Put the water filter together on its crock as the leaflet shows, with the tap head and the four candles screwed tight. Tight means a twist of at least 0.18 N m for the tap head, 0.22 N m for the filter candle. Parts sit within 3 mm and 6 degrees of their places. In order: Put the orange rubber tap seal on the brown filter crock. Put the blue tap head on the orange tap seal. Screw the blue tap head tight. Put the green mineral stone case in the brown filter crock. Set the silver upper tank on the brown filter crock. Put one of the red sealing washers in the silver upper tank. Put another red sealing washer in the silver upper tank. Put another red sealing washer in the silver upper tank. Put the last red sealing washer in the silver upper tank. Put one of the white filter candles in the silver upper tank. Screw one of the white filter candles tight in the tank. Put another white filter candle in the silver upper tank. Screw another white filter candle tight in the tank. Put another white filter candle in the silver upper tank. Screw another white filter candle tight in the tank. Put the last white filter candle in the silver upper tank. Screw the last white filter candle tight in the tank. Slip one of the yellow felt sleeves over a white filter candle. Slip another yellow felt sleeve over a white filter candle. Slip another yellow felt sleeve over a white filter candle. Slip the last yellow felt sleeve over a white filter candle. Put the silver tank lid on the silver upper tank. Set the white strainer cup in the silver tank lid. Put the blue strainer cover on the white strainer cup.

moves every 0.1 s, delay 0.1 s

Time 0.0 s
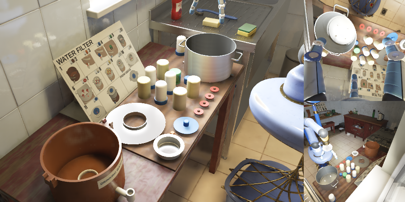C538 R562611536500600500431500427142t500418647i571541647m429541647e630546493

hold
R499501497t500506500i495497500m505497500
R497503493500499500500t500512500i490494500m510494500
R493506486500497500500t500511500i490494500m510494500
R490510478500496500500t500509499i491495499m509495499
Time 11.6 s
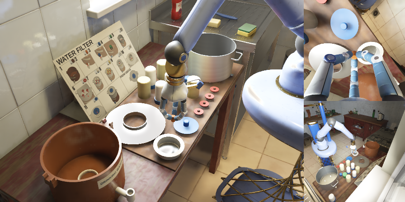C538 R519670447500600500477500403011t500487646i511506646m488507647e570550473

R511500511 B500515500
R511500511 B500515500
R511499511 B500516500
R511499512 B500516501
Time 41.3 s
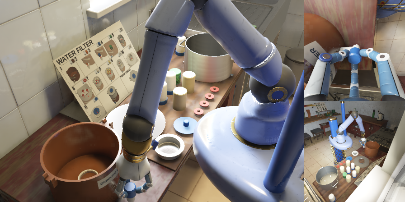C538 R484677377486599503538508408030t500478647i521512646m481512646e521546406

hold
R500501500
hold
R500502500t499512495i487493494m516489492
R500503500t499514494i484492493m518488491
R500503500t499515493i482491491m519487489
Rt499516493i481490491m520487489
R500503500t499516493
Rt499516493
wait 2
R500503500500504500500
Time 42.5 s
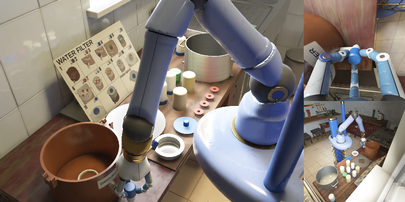C538 R484678377486599503538508408029t500478646i520512645m481512646e521546406

R500503500500509500500
R500503500500512499500
R500503500500515499500
R500503500500516500500
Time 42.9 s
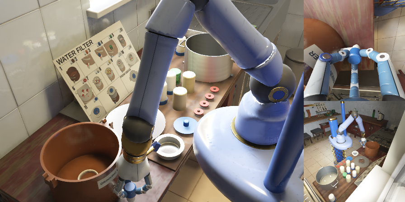C538 R484678377487599504528508404029t500478646i520512645m481512646e521546404

R500503500500516500500
R500502500500516500500
R499502500501516500500
R499502500501516500500
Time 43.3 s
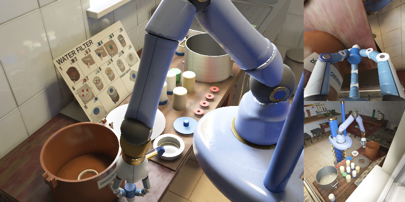C538 R484678377488599507504508400029t500478646i520512645m481512646e521546401

R500502500500516500500
R500502500500516500500
R499502500500516500500
R500502500500516500500
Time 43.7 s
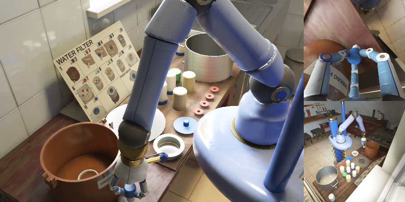C538 R484678377490599510480508402029t500478646i520512645m481512646e521546398

R500502500500516500500t499516493i482491492m520487489
R500502500500513500500
R500502500500510500500
R500502500500506500500
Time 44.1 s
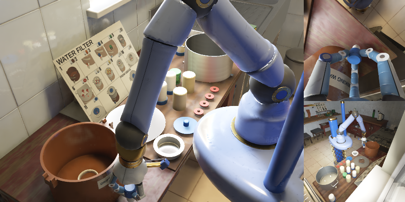C538 R484678377492599512459508409029t500478646i520512645m481512646e521547397

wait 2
Rt499508497i491495497m510493496
Rt500499500i499500500m501500500
Ri501500500m499500500
Rt500499500i501501500m499501500
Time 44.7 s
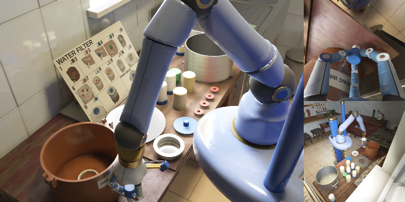C538 R484678377493599512454508411031t500477647i521512646m480512647e521547396

Rt500499500i502501500m499501500
Rt500498500i502501500m499501500
Ri502501500
Ri501500500
R500500500500498500500t500498500i499500500m498500500
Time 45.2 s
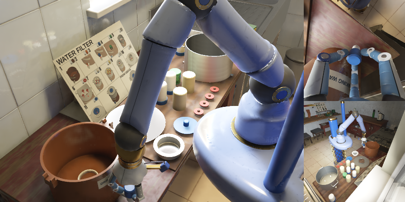C538 R484678377493599512454508412036t500474647i524513646m478514647e521547396

R500500500500494500500
R500500500500490500500i500500501
R500499500500487500500
R500499501500485500500
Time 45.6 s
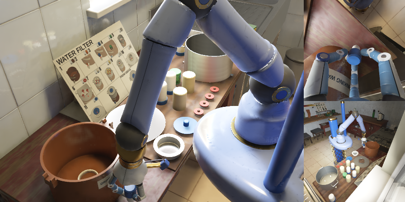C538 R484678377492599512464508407038t500473647i523513646m477514647e521547397

R500499501500485500500
R500499500500484500500
R500499500500484500500
R501500500500485500500
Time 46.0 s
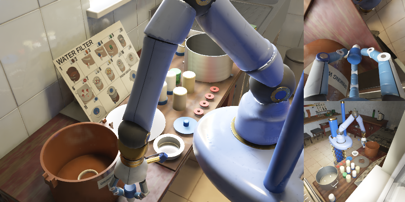C538 R484678377489599510487508401039t500473647i524514647m477514647e521547399

R501500500500485500500
R501500500500485500500
R501500501500485500500
R500500501500484500500
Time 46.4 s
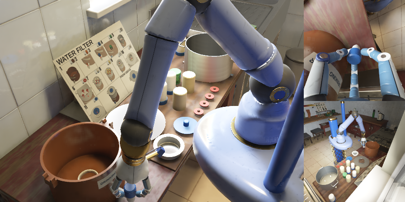C538 R484678377487599507510508401039t500473647i524514647m477514647e521546401

R500499501500484500500
R500499500500486500500
R500499500499489500500
R500500500500493500500
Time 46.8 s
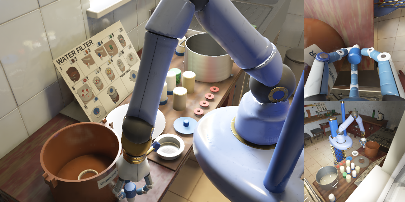C538 R484678377486599504533508406039t500473647i524514647m477514647e521546404

R500500501500497500500
hold
hold
hold
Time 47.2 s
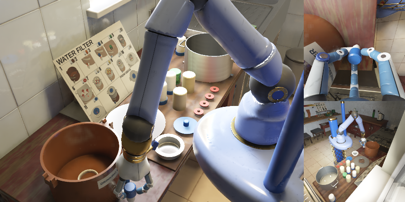C538 R484678377486599503537508407039t500473647i524514647m477514647e521546405

Rt500505500i495497500m505497500
hold
Rt500505500i499500500m505497500
Rt500501500i497499499m502499499
Rt500507497i489494495m510495495
R500500500t500512495i483490492m516491492
R500500500500502500500t500512495i483490492
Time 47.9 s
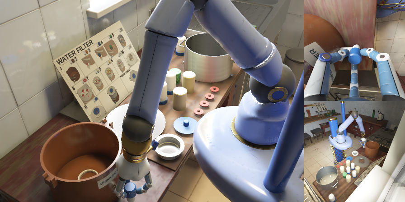C538 R484678377486599503537508407032t500477647i522513647m479512647e521546405

R499499500500506500500
R499500500500510500500
R500500500500513500500
R500500500500515500500t500512495i481492492m515490492
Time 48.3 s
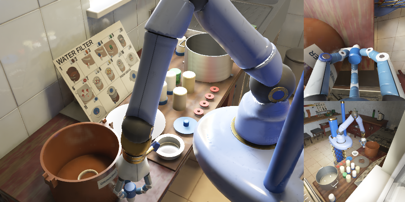C538 R483678377487599504529508405030t500478646i522511647m481512646e521546404

R500500500500516500500
R501500500500516500500i481492491
R501500500500515500500
R501500500500515500500t500511495i483493493m514491493
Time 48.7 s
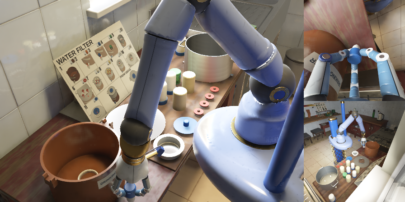C538 R484678377488599507506508400030t500478646i521511647m481512646e521546401

R500500500500516500500
R500500500500516500500
R500500500501515500500
R500501500501515500500
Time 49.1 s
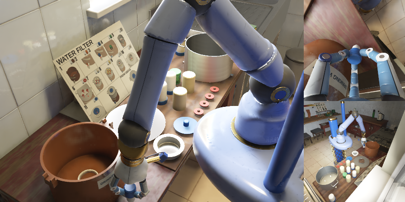C538 R484678377490599510482508402030t500478646i521512647m480512646e521546399

R500501500500515500500
R500501500500514500500t500512495i483492492m515490492
R500500500500512500500t500513494i481490491m517489491
R500500500500508500500t500515493i479489489m519488489
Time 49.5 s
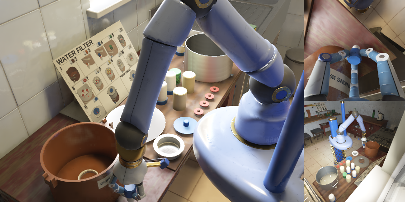C538 R484678377493599512460508409030t500478646i521512646m480512646e521547397

Rt500516493i478489489m520488489
Rt500511495i484493493m514491493
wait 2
Rt500506498i492496497m508495497
Rt500501500i499500500m501500500
Rt500499500i501500500m499500500
Rt500499500i501501500m499501500
Rt500498500i501501500m499501500
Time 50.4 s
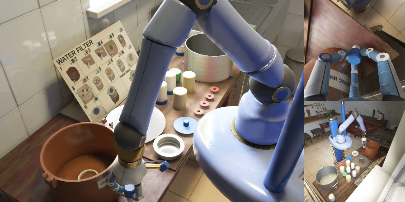C538 R484678377494599512454508411034t500476647i522512647m479512647e521547396

Rt500498500i502501500m499501500
hold
Ri501500500
Rt500499500m499500500
hold
R501500500500498500500t500499500
R501500500500494500500
R500499501500490500500
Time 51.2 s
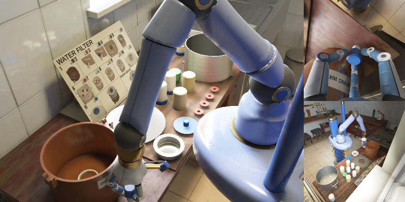C538 R484678377494599512455508411038t500473647i524513647m477513647e521547396

R500499501500487500500
R500500500500485500500i500501500
R501500500500484500500
R501500500500485500500
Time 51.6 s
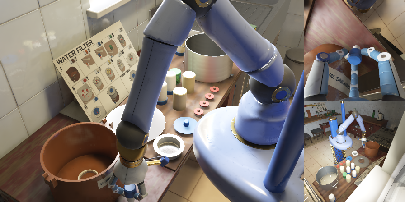C538 R484678377491599511473508404038t500473647i524513647m477513647e521547398

R500500501500485500500
R499500501500485500500
R500499500500485500500
R500499500500485500500
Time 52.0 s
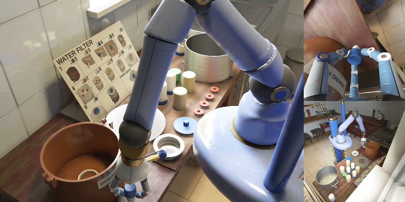C538 R484678377489599509496508400039t500473647i524514647m477513647e521546400

R500499500499484500500
R500499500499484500500
R500499501500485500500e499500510
R501499500500487500500e499501509
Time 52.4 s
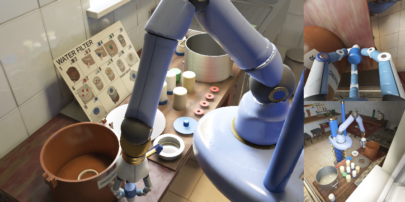C538 R484678377487599505520508402039t500473647i524514647m477513647e521546403

R501500500500489500500
R500500500500492500500
hold
hold
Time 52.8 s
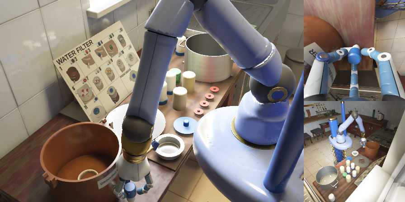C538 R484678377487599503536508407039t500473647i524514647m477513647e521546406

hold
Rt500505500i495497500m505497500
hold
Rt500505500i495497500m505497500
Rt500501500i498499499m503499499
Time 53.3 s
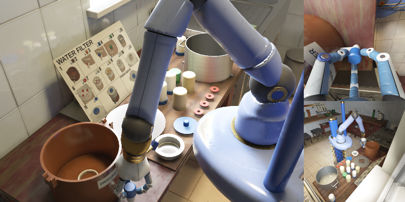C538 R484678377487599503536508407033t500476647i522513647m479512647e521546406

Rt500507497i490494495m510494495
Rt500513494i483490491m518490491
Rt500517492i479488488m522487487
Rm521488488
R501499500500502500500
R500499500500506500500i480489490
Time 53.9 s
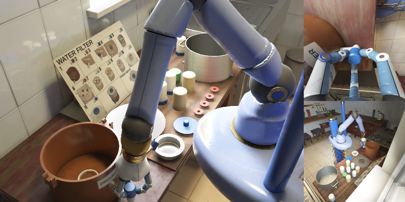C538 R484678377487599503536508407029t500478646i520512646m481511647e521547406

R500499500500510500500
R500499500500513501500
R500499500500515501500
R500499500500515500500
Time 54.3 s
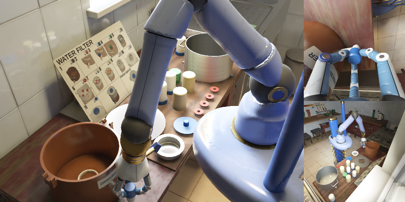C538 R484678377487599505523508403029t500478646i521511646m481511646e521546404

R500500500500515500500
R501500500501516500500
R501500500501516500500
R500501500500516500500
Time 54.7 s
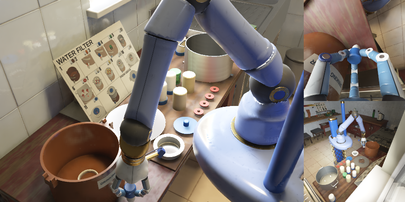C538 R484678377488599508500508400029t500478646i520511646m481511646e521546401

R500501500500515500500
R500501500500515500500
R500501500500515500500
R500501500500515500500
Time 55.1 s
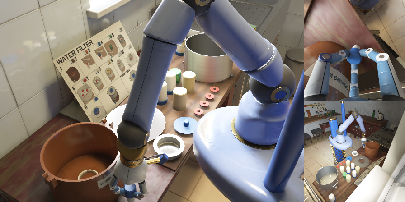C538 R484678377491599510476508403029t500478646i520511646m481511646e521547399

R500501500501514500500
R500501501501512500500
R500501501500508500500
hold
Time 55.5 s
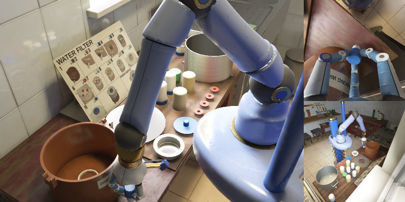C538 R484678377493599513457508410029t500478646i520511646m481511646e521547397

hold
Rt500511495i484492493m515490492
Rt500504499i494497498m505497498
Rt500499500i501500500m499500500
Rt500499500i501500500m499501500
Rt500498500i501501500m499501500
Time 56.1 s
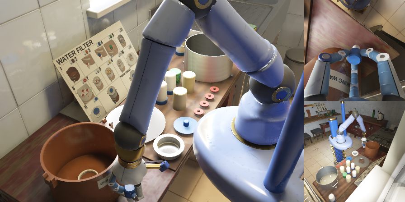C538 R484678377494599512454508412032t500477646i522512646m479512647e521547397

Rt500498500i502501500m499501500
Rt500497500i503501500m498501500
hold
Ri501501500m498501500
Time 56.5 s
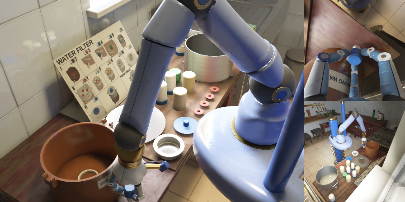C538 R484678377494599513454508412037t500474646i524514646m478513647e521547397

Rt500499500m498501500
Rt500499500
R500500499501496501500t500499500
R500499499501492502500t500499500
R501499499502488502500
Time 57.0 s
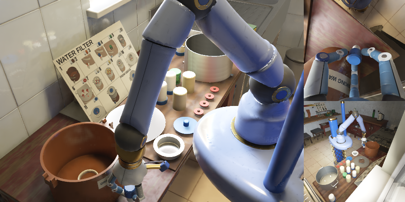C538 R484679377492599513458508410040t500472646i525514646m476515647e521547396

R502499500503486502500
R501500500503485503500
R501500500502484503500
R501500500502484503500
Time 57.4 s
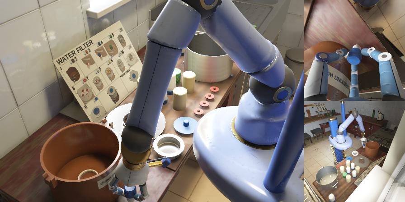C538 R484678377485598514478511403041t500472646i525514646m476515647e523546394

R501500500502485503500
R501500500502485503500
R501499500502485503500
R501499500502485504500
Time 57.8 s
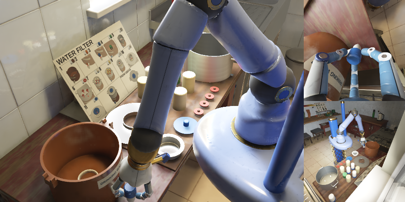C538 R484678377478597512501513401041t500472646i525514646m476515647e525545391

R500500500502485504500
R500500501501485503500
R500499501501485502500
R501499501501485501500
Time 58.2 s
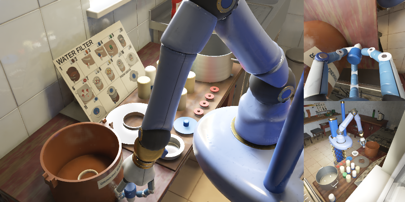C538 R484678377471595508523515404041t500472646i525514646m476515647e528543386

R501499501500485500500
R501499501500485500500
R500499501500485500500
R500499500500487500500
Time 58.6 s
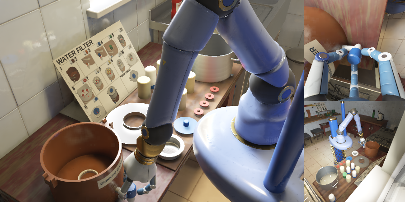C538 R484678377469595502544516412041t500472646i525514646m476515647e529542387

R500499500500490500500
hold
R500500500499498500500
hold
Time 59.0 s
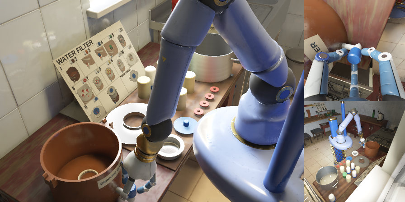C538 R484678377469595498555516418041t500472646i525514646m476515647e528542391

hold
Rt500502500i498499500m503498500
Rt500505500i496498500m505497500
hold
Rt500505500i496498500m505497500
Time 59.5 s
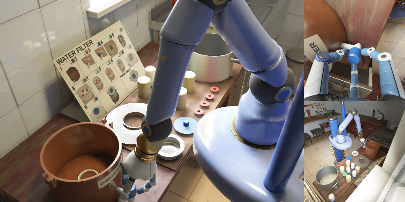C538 R484678377469595497555515418037t500474646i523513646m478513647e528542392

R500500500500501500500t500502499i498498499m503498498
R500500500500505500500t500507497i491495496m509494495
R500500499500509500500t500512495i485491493m515491492
R500500499500512500500t500513495i484491492m517490492
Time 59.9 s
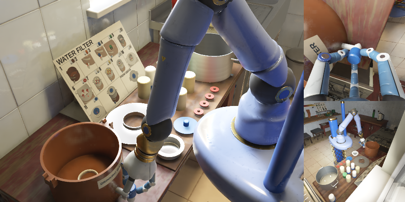C538 R484678377469595498552515416033t500476646i522512646m480512647e528542391

R501499499500515500500m516490492e507501479
R501499499501516501500e507501480
R500499499501517501500m515490492e503501489
R500499500500517500500i484493493e500501497
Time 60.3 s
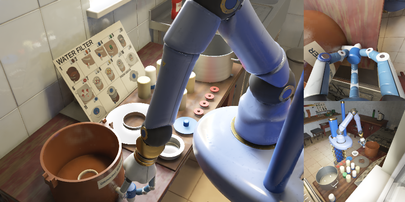C538 R484678377470595505534516407031t500476646i521511646m481512646e530543384

R501499500500517500500e498501501
R500499500500516500500e497502501
R500499500500516500500e497502501
R500499500500517500500
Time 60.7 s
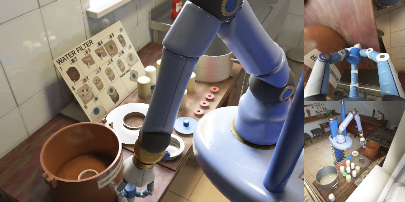C538 R484678377472595513509516402030t500477646i520512646m481512646e529544383

R500499500500517500500
R500499500500516501500
R500499500500517501500
R500499499501517500500
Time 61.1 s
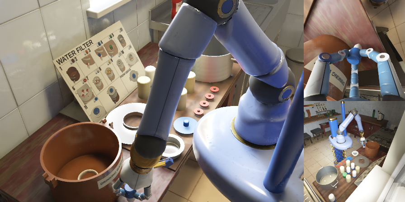C538 R484678377476595519484516403030t500477646i520512646m481512646e528545383

R500499499501516500500
R500499500500516500500
R500499500500516500500
R500499500500516501500
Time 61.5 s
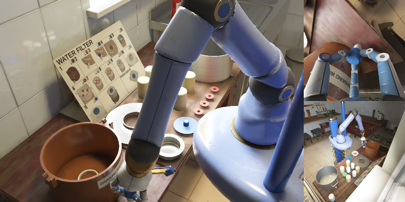C538 R484678376482595525460516410030t500477646i520512646m480512646e526547383

R500499500500516501500
R499499500500514500500
R499499500500511500500
hold
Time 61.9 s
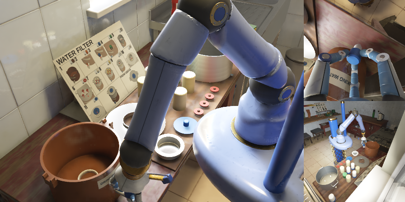C538 R484678376488595528440516421030t500477646i520512646m480512646e524548382

hold
Rt500512494i485492493m515489492
hold
hold
R500498501
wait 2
Rt500506497i492496497m508494496
Rt500499500i499500500m501500500
Ri501500500m499500500
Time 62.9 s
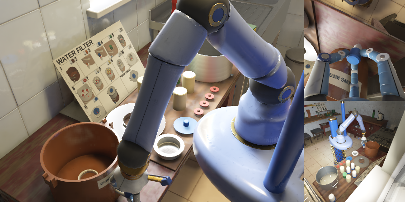C538 R484678376489595529437516424031t500476646i521512646m480512646e524549382

Rt500499500i501501500m498501500
R500499500t500498500i501501500
Rm498500500
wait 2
R500500500500498500500
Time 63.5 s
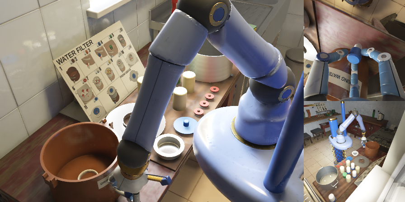C538 R484678376489595529436516424037t500473646i523514646m478513647e524548382

R500500500500494500500
R501499500500490500500
R501499500500486500500
R501499500500484500500m499501500
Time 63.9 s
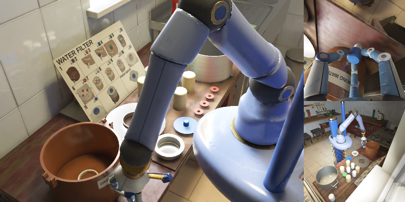C538 R484678376486595528445516418038t500473646i523514646m477513647e525548382

R501500500500483500500t500499500i501500500m498501500
R502500501500484500500
R501499501500484500500
R501499501500483500500t500499500
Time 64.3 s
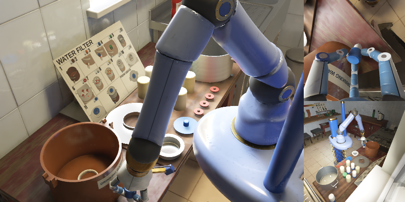C538 R484678376480595523468516407040t500472646i524514646m476514647e527546383

R500499501500484500500
R501499501500484500500
R501499501500483500500
R501500501500483500500
